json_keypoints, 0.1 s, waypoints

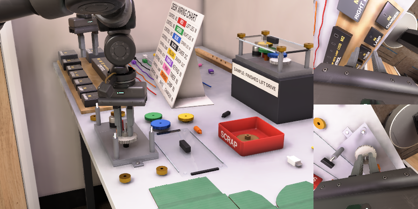R 441 -283 858, 0 0 -100, -92 40 0, 16. L 434 192 954, 0 0 -100, -94 -33 0, 35. Base. Camera 251 -1207 1272, 27 90 -35, 95 -30 -3
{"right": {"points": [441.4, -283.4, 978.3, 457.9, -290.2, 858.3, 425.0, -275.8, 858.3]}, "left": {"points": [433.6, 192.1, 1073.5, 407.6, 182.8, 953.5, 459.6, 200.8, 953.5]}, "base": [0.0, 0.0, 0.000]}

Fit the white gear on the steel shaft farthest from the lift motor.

{"right": {"points": [441.4, -283.4, 975.1, 455.1, -288.9, 855.1, 428.1, -277.1, 855.1]}, "left": {"points": [433.6, 191.7, 1073.6, 407.7, 182.4, 953.7, 459.6, 200.4, 953.6]}, "base": [-0.3, 0.0, -0.001]}
